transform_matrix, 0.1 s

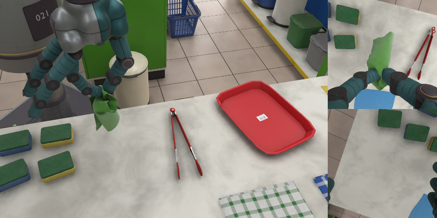R 523 -663 276, 0 0 -100, 34 94 0, 202, tips 0 -119 232, 37 116 235, 0 116 235, -37 116 235. L 681 -262 291, 0 0 -100, 54 84 0, 0, tips 0 13 232, 37 -164 206, 0 -15 235, -37 -164 206. Camera 1102 -658 797, -37 58 -72, 85 53 0
right matrix: -0.941 0.339 0.001 0.523 0.339 0.941 0.002 -0.663 0.000 0.002 -1.000 0.276; gripper: 0.202; thumb: 0.000 -0.119 0.232; index: 0.037 0.116 0.235; middle: 0.000 0.116 0.235; ring: -0.037 0.116 0.235
left matrix: -0.842 0.540 0.004 0.681 0.540 0.842 0.003 -0.262 -0.001 0.004 -1.000 0.291; gripper: 0.000; thumb: 0.000 0.013 0.232; index: 0.037 -0.164 0.206; middle: 0.000 -0.015 0.235; ring: -0.037 -0.164 0.206

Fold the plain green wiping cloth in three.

left matrix: -0.842 0.540 0.003 0.681 0.540 0.842 0.003 -0.262 -0.001 0.005 -1.000 0.291; thumb: 0.000 -0.013 0.219; middle: 0.000 0.025 0.214
